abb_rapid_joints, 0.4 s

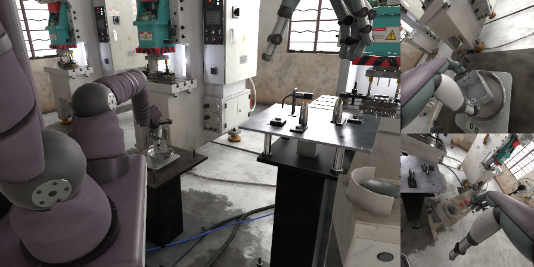R joints -25 -11 7 116 -40 57 42, 475 -164 697, 0 0 -100, 100 0 0, 114, tips 15 -24 137, 21 109 141, 4 109 141, -13 110 136, -28 111 118. L joints 72 66 -22 56 -122 -6 141, 222 939 106, 0 0 -100, -4 -100 0, 69, tips 15 -1 140, 24 -85 141, 6 -86 141, -9 -37 58, -23 -35 52. Torso joints 529. Camera 233 -590 738, 14 92 -35, 99 -16 -3
T_ROB_R: MoveAbsJ [-25.3,-11.0,6.6,115.6,-39.6,56.7,42.0], vmax, fine, tool0;
T_ROB_R: g_MoveTo 114.2;
T_ROB_R: Set_thumb [15.0,-24.4,137.4];
T_ROB_R: Set_index [21.0,109.2,140.6];
T_ROB_R: Set_middle [3.9,109.5,140.5];
T_ROB_R: Set_ring [-12.5,110.0,135.9];
T_ROB_R: Set_little [-28.1,111.1,118.1];
T_ROB_L: MoveAbsJ [72.0,65.7,-21.6,56.1,-121.9,-5.6,141.5], vmax, fine, tool0;
T_ROB_L: g_MoveTo 69.0;
T_ROB_L: Set_thumb [15.3,-1.4,139.8];
T_ROB_L: Set_index [23.6,-85.4,140.5];
T_ROB_L: Set_middle [5.8,-85.5,140.8];
T_ROB_L: Set_ring [-8.9,-36.7,57.8];
T_ROB_L: Set_little [-22.6,-35.2,52.2];
Set_torso [528.5];

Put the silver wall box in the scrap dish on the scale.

T_ROB_L: MoveAbsJ [72.1,67.1,-22.3,54.7,-121.2,-5.9,141.5], vmax, fine, tool0;
T_ROB_L: g_MoveTo 54.4;
T_ROB_L: Set_thumb [15.7,-20.3,138.9];
T_ROB_L: Set_index [22.8,-74.9,139.6];
T_ROB_L: Set_middle [6.2,-75.1,138.5];
T_ROB_L: Set_ring [-8.9,-36.8,57.8];
T_ROB_L: Set_little [-22.6,-35.2,52.1];
